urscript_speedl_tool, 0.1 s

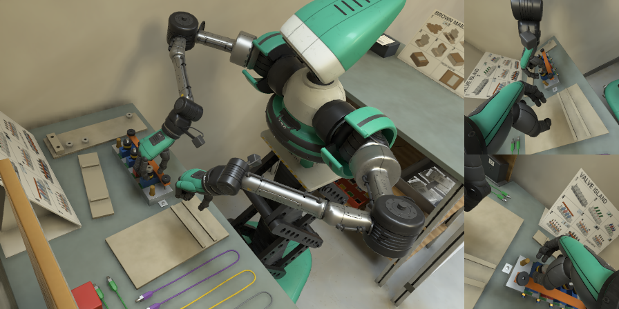R -93 850 786, 0 100 1, -85 0 -52, 27, tips 15 25 124, 24 67 125, 6 68 125, -10 40 66, -21 39 59. L 33 789 648, -2 100 0, 72 1 -69, 34, tips 15 -23 124, 23 -71 125, 6 -71 125, -10 -40 66, -21 -39 60. Base. Camera 1801, 11 68 72, 99 -16 0

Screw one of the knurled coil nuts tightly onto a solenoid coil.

speedl(in_tool([-0.126, -0.014, -0.001, 0.00, 0.00, 0.00]), a=5) # right
rq_move(185) # right
set_thumb([0.000, 0.000, 0.000]) # right
set_index([0.000, 0.000, 0.000]) # right
set_middle([0.000, 0.000, 0.000]) # right
set_ring([0.000, 0.000, 0.000]) # right
set_little([0.000, 0.000, 0.000]) # right
speedl(in_tool([0.000, 0.000, 0.000, 0.00, 0.00, 0.00]), a=5) # left
rq_move(166) # left
set_thumb([0.000, 0.000, 0.000]) # left
set_index([0.000, 0.000, 0.000]) # left
set_middle([0.000, 0.000, 0.000]) # left
set_ring([0.000, 0.000, 0.000]) # left
set_little([0.000, 0.000, 0.000]) # left
set_base([0.000, 0.000, 0.00])
